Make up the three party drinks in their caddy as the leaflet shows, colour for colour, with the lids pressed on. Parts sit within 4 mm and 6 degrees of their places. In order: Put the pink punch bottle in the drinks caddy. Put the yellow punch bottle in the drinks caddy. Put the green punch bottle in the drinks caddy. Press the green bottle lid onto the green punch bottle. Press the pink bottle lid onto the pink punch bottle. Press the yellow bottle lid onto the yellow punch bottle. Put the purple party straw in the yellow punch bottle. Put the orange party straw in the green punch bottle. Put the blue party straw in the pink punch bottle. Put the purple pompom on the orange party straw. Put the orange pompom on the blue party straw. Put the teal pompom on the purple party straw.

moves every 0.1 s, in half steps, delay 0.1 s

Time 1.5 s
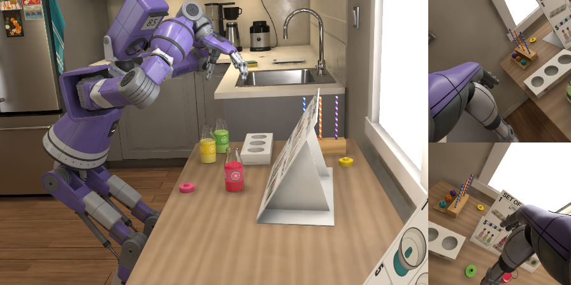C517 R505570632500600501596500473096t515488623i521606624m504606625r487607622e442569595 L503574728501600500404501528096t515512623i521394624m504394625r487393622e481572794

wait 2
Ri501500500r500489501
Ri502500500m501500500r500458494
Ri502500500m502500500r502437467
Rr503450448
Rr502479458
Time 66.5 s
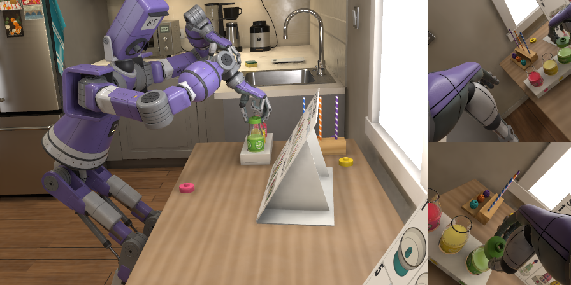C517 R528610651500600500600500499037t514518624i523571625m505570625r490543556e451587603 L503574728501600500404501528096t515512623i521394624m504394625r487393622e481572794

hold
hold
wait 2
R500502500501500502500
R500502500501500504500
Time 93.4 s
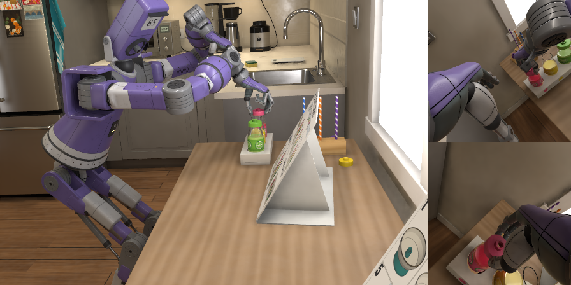C517 R534613692500600500600500508037t515520624i523573625m506571625r490543556e467583630 L503574728501600500404501528096t515512623i521394624m504394625r487393622e481572794

hold
hold
hold
hold
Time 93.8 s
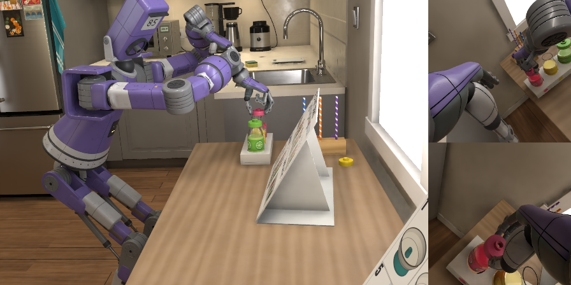C517 R534613692500600500600500508037t515520624i523573625m506571625r490543556e467583630 L503574728501600500404501528096t515512623i521394624m504394625r487393622e481572794

hold
R501502502
R499508503
R498514501
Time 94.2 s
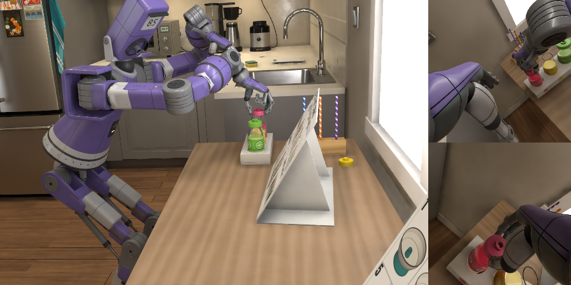C517 R534613692500600500600500508037t515520624i523573625m506571625r490543556e467583630 L503574728501600500404501528096t515512623i521394624m504394625r487393622e481572794

R500518500
R501522502
R499524503
R498526501i498481495m500482494
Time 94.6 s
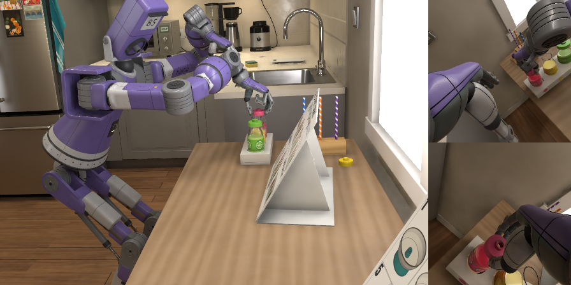C517 R534613692501600500600499507037t514520624i523573625m506571625r490543556e467583630 L503573728501600500404501528096t515512623i521394624m504394625r487393622e481572794

hold
R499528503
hold
hold
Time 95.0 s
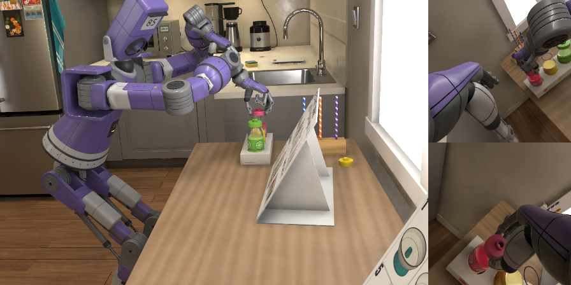C517 R534613692501600501600499507037t514520624i523573625m506571625r490543556e467584630 L503573728501600500404501528096t515512623i521394624m504394625r487393622e481572794

R499530503
hold
hold
hold
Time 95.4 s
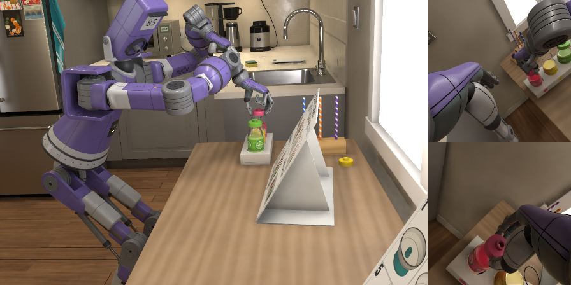C517 R534613692501600501600499507037t514520624i523573625m506571625r490543556e467584630 L503573728501600500404501528096t515512623i521394624m504394625r487393622e481572794

hold
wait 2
R500512500499500503500
R500518500500500504500
R500516500
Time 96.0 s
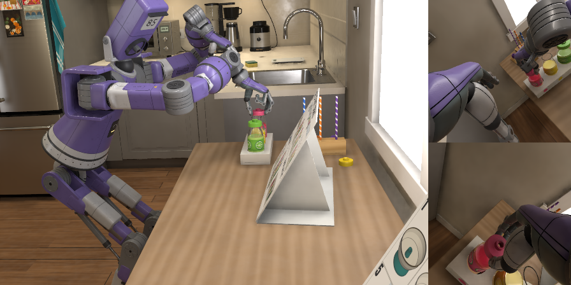C517 R534613692501600500600499507037t514520624i523573625m506571625r490543556e467583630 L503574728501600500404501528096t515512623i521394624m504394625r487393622e481572794

R498510501
R500506500
R500504500
hold
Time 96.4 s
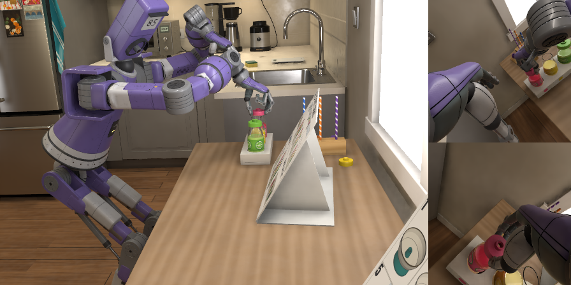C517 R534613692500600500600500507037t514520624i523573625m506571625r490543556e467583630 L503574728501600500404501528096t515512623i521394624m504394625r487393622e481572794

R499504503
hold
hold
hold
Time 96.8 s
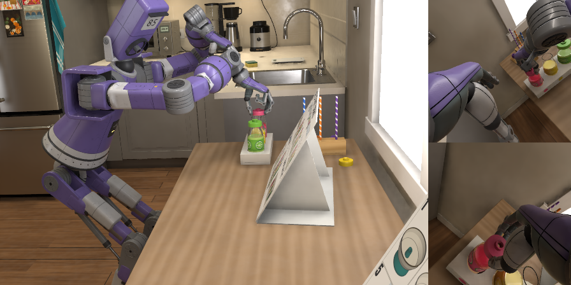C517 R534613692500600500600500507037t515520624i523573625m506571625r490543556e467583630 L503574728501600500404501528096t515512623i521394624m504394625r487393622e481572794

R500500500500500500500
hold
hold
hold
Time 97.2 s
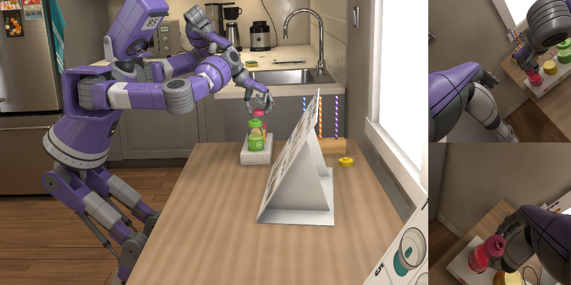C517 R534613692500600500600500507037t515520624i523573625m506571625r490543556e467583630 L503574728501600500404501528096t515512623i521394624m504394625r487393622e481572794

Rt502524494i499488498m500489497
Rt500504500i500498500m500498500
Rt500499500i500501500m500501500
Rt500499500i500501500m500501500
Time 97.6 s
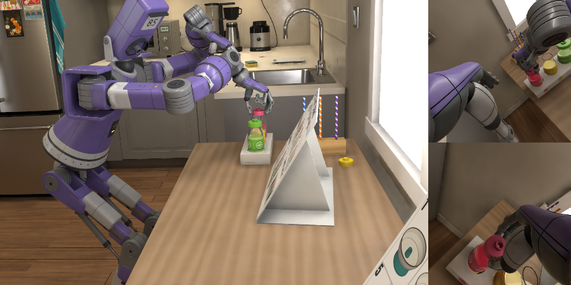C517 R534613692500600500600500507040t515518625i523574625m506572625r490543556e467583630 L503574728501600500404501528096t515512623i521394624m504394625r487393622e481572794

Rt500499500i500502500m500502500
Rt500498500i500502500m500502500
Rt500493500i500508500m500508500r500499503
Rt501489500i500512500m500514500r500497506
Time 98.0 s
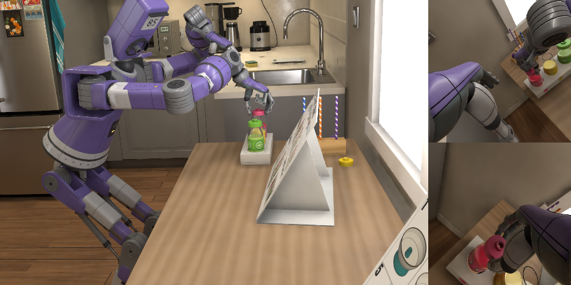C517 R534613692500600500600500507047t515515625i523578626m506576625r490543556e467583630 L503574728501600500404501528096t515512623i521394624m504394625r487393622e481572794

Ri500511500r500497507
Ri500505500r500499506
Rt500499500r500500504
Rr500500503
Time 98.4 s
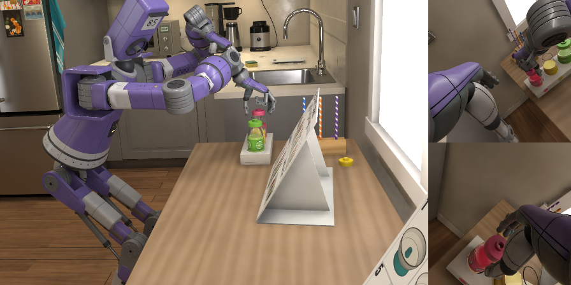C517 R534613692500600500600500507067t515506625i524588626m506588625r490540564e467583630 L503574728501600500404501528096t515512623i521394624m504394625r487393622e481572794

Rm501500500
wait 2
R500494500
R498486501
R499472503500498500500
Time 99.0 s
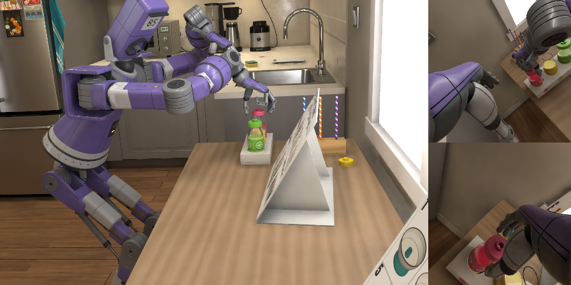C517 R534612692500600500600500507067t515506625i524588626m507588625r490540566e467582630 L503574728501600500404501528096t515512623i521394624m504394625r487393622e481572794

R501460502
R497450497
R489446489
R476456473501502502500
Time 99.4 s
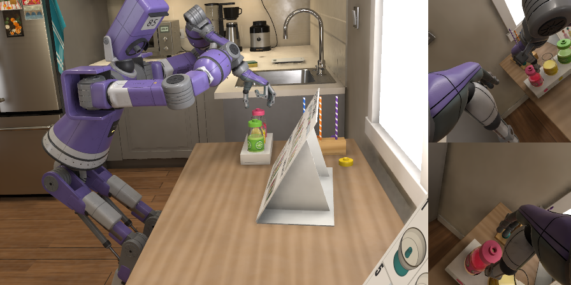C517 R533603691500600500600500508067t515506625i524588626m507588625r490540566e467577630 L503574728501600500404501528096t515512623i521394624m504394625r487393622e481572794

R462470457501506502500
R448484445500508500500
R440490440500510500500
R437496437501510502500
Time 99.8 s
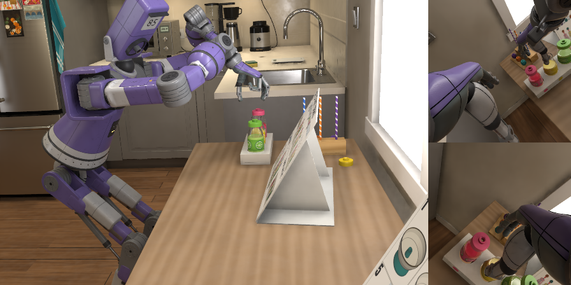C517 R525597682500600501600500504067t515506625i524588626m507588625r490540566e462576619 L503574728501600500404501528096t515512623i521394624m504394625r487393622e481572794

R438500434499508503500
R441502433499508503500
R441502433501508502500e457514440
R437504432501510502500 Le500498500
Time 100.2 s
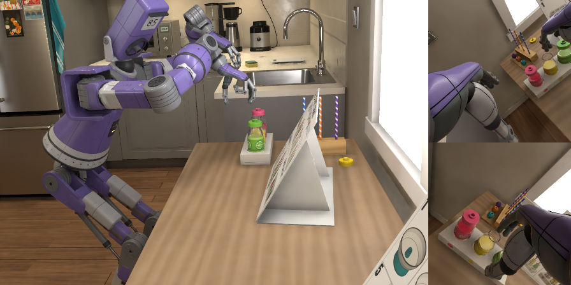C517 R514597671500600501600500498067t515506625i524588626m507588625r490540566e456577609 L503574728501600500404501528096t515512623i521394624m504394625r487393622e481572794

R436506430498510501500
R439502432498510501500
R441506431499512503500
R444512434501514502500
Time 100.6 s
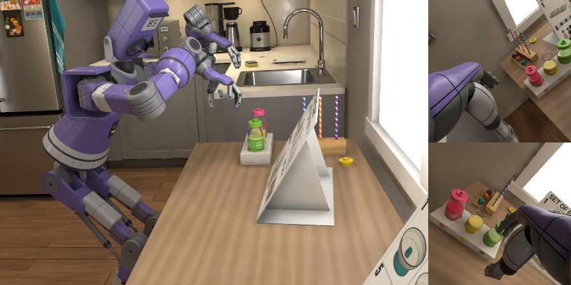C517 R500598656501600500600499491067t515506625i524588626m507588625r490540566e444579596 L503573728501600500404501528096t515512623i521394624m504394625r487393622e481572794

R445520438501516502500
R447526435501518502500
R448524434499518503500
R448522434498518501500
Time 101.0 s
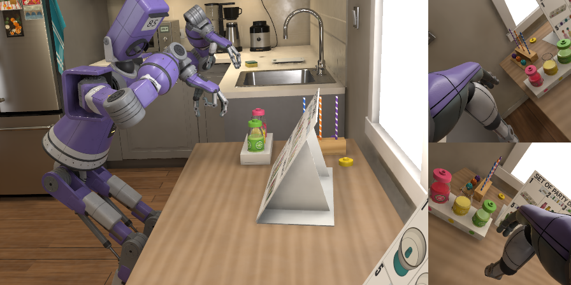C517 R487602641500600501598500478067t515506625i524588626m507588625r490540566e426582584 L503574728501600500404501528096t515512623i521394624m504394625r487393622e481572794

R447522437500518500500
R448522439501518502500
R447524437501518502500
R447524435498518501500
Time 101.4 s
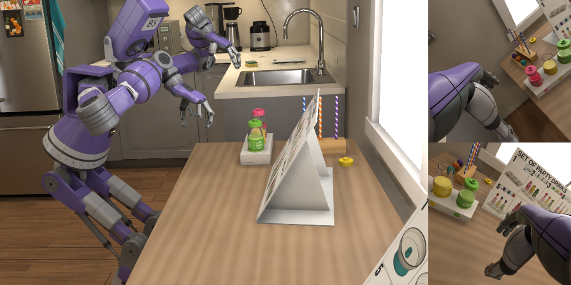C517 R476607627500600501594501466067t515506625i524588626m507588625r490540566e407583578 L503574728501600500404501528096t515512623i521394624m504394625r487393622e481572794

R443522432498518501500
R446522433501518502500
R454526437501516502500
R472518455
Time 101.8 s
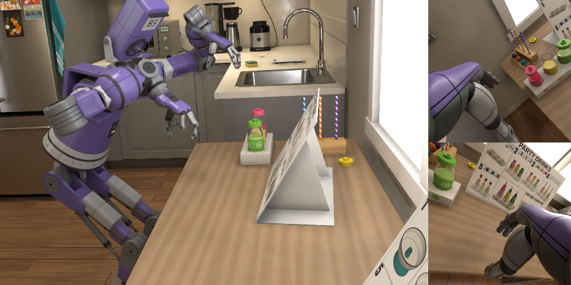C517 R465612613500600501589501454067t515506625i524588626m507588625r490540566e384580577 L503574728501600500404501528096t515512623i521394624m504394625r487393622e481572794

R489506483500504500500
R499500498
hold
hold
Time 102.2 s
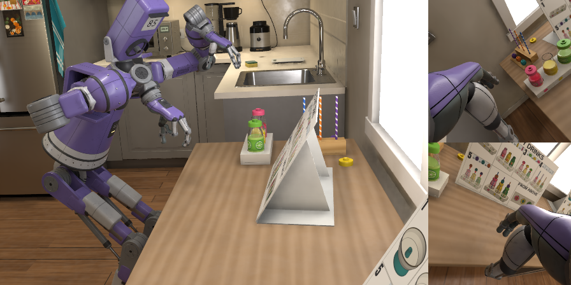C517 R463613610499600501587501451067t515506625i524588626m507588625r490540566e381579577 L503574728501600500404501528096t515512623i521394624m504394625r487393622e481572794

hold
R501490502e502490499 L500490500e500490500
R506458504498498494500e507482502 L498474501e498474501
R500456504499500498500e509480501 L498458501499500498500e500464496
R495472504e505484502 L498464501e502470495
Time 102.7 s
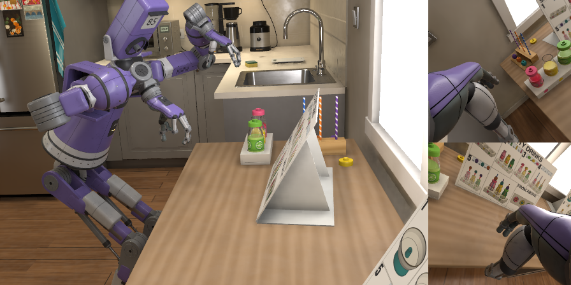C517 R463610610501600501587499452067t515506625i524588626m507588625r490540566e382577577 L503571728501600500404501528096t515512623i521394624m504394625r487393622e481570794

R496478501e504486500 L500468500e501474497
R500482500e503490501 L500480500e500478500
R500480500e505498502 L500480500e500478500
R500474500e509496501 L500474500e500474500
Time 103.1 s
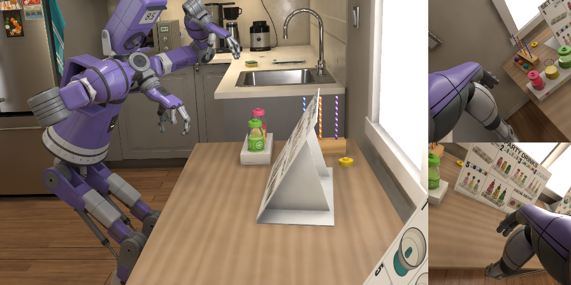C517 R462604610500600501587500451067t515506625i524588626m507588625r490540566e383575577 L503564728501600500404501528096t515512623i521394624m504394625r487393622e481563793

R500468500e507484502 L500466500e497468499
R500462500e505476502 L500462500e497464499
R500458500e505472502 L500458500e496460500
R500458500e505470502 L502458499e496458500
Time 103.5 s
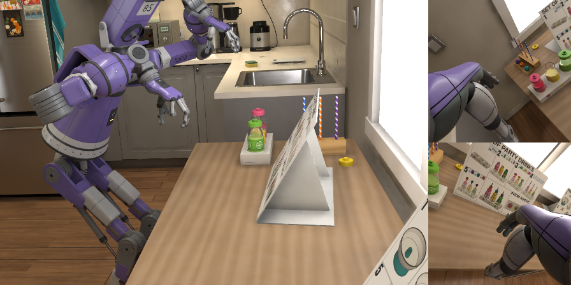C517 R462597610500600501587500451067t515506625i524588626m507588625r490540566e384572577 L503557728501600500404501528096t515512623i521394624m504394625r487393622e480558793

R500468500501500502500e501470502 L502470499e494464502
L502486499501500502500
hold
R500502500
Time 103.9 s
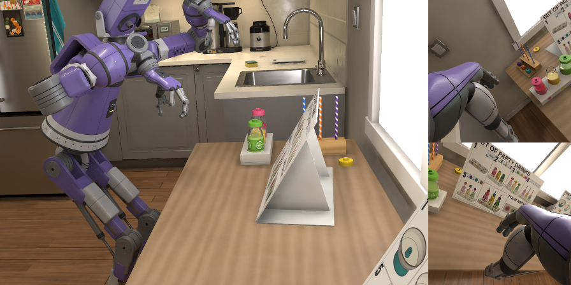C517 R462591610499600501587501451067t515506625i524588626m507588625r490540566e384566578 L503551728500600500404500528096t515512623i521394624m504394625r487393622e479551793

hold
L500498500
hold
B501499499
B503496498
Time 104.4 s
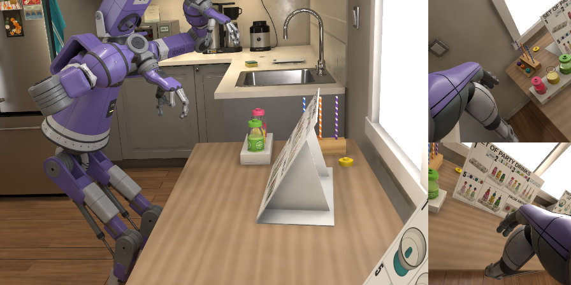C517 R462591610499600501587501451067t515506625i524588626m507588625r490540566e384567578 L503551728501600500404501528096t515512623i521394624m504394625r487393622e479551792

B506492495
B509487493
B511483490
B514479488
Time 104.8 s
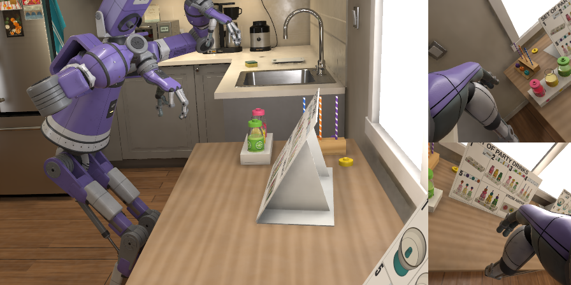C517 R462591605500600501586501450067t515506625i524588626m507588625r490540566e384567572 L505551722501600500404501529096t515512623i521394624m504394625r487393622e483551785

B516477486
B518473484
B520470482
B522468481
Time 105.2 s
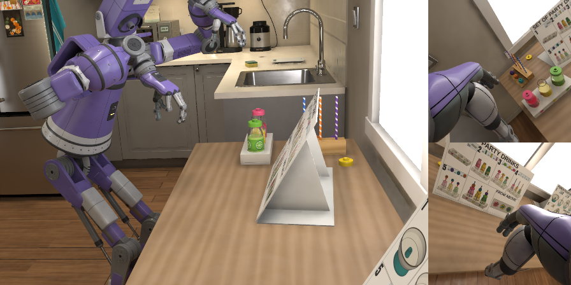C517 R462591592500600501585501447067t515506625i524588626m507588625r490540566e382567563 L509551708501600500406501533096t515512623i521394624m504394625r487393622e488551773

B524465480
B525463479
B525462477
B527460476
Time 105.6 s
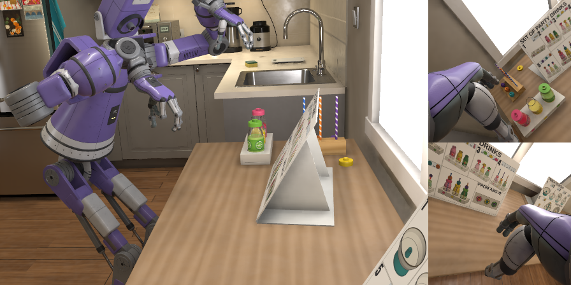C517 R460591568500600501581501441067t515506625i524588626m507588625r490540566e378567543 L514551680501600500408501539096t515512623i521394624m504394625r487393622e500551743

B527460476
B528459476
B527460477
B527460477
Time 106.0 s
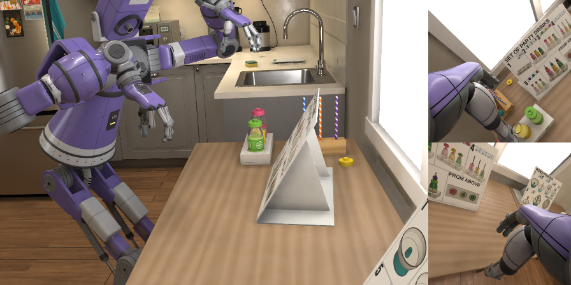C517 R457591547500600501577501436067t515506625i524588626m507588625r490540566e374567529 L518551655501600500410500545096t515512623i521394624m504394625r487393622e506551723

B525462477
B524463478
B524464479
B523467481
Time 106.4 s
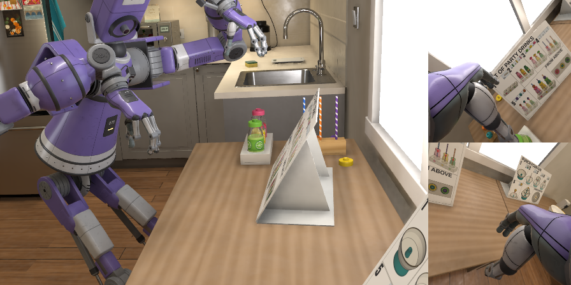C517 R452591523500600501572501431067t515506625i524588626m507588625r490540566e368567511 L520551627501600500414501551096t515512623i521394624m504394625r487393622e513551696

B522469481
B520471483
B517474485
B515478487
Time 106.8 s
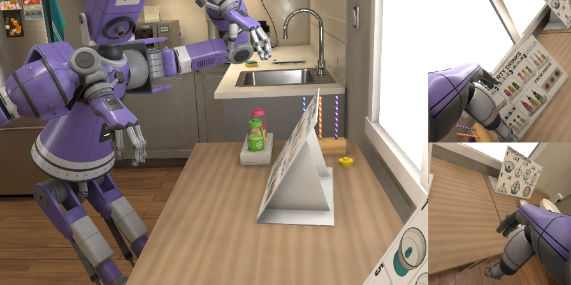C517 R446591502500600501568501427067t515506625i524588626m507588625r490540566e361567494 L521551602501600500417500556096t515512623i521394624m504394625r487393622e518551669

B512482489
B510486491
B507490494
B505493496
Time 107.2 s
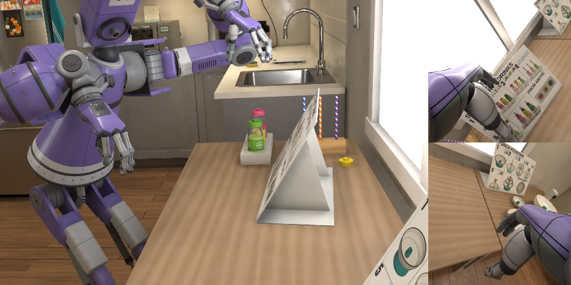C517 R443591493500600501566501425067t515506625i524588626m507588625r490540566e358567487 L520551590501600500419500558096t515512623i521394624m504394625r487393622e519551658

hold
hold
hold
hold
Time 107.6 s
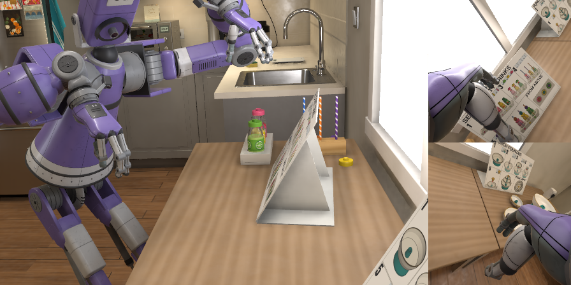C517 R442591491500600501566501425067t515506625i524588626m507588625r490540566e358567487 L520551588501600500419501558096t515512623i521394624m504394625r487393622e519551657

Lr500502501
Li501500500m501500500r500525500
Li502500500m502500500r501555484
Li502500500r502559458
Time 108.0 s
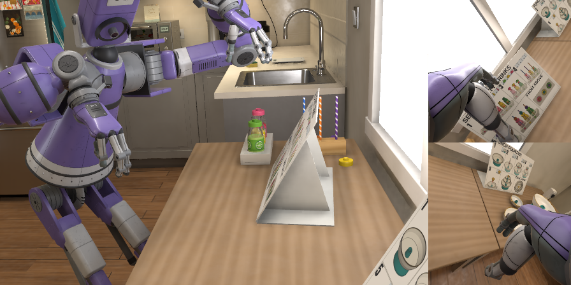C517 R442591491500600501566501425067t515506625i524588626m507588625r490540566e358567487 L520551588501600500419501558096t515512623i521394624m504394625r487401623e519551657

Lr502537446
Lr501511465
Lr501501485
Lr501500496
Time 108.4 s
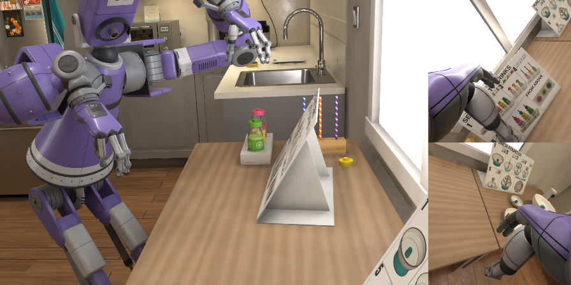C517 R442591491500600501566501425067t515506625i524588626m507588625r490540566e358567487 L520551588501600500419501558096t515512623i523394624m506394625r489460571e519551657

Lt500497501i500506501m500503500
L503500503t500491501i500512501m500509500
L507500508t500488501i501514501m500512500e494494517
L514504514500502500500t500489500i501512500m500512500e488490535
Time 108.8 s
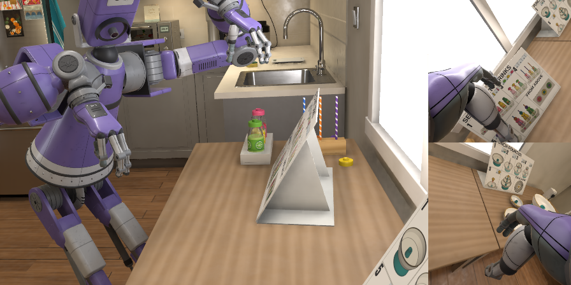C517 R442591491500600501566501425067t515506625i524588626m507588625r490540566e358566487 L520551589501600500419501558089t515506624i523404626m506400625r490460567e519551658

Re502502499 L519508521t500489500i500504500m500511500
L526512528500502500500t500494500i500504500m500505500e485504544
Re504508499 L535510534500502500500t500498500i499500500m501500500
L539506540499502498500t500490500i500505500m500503500r500500498
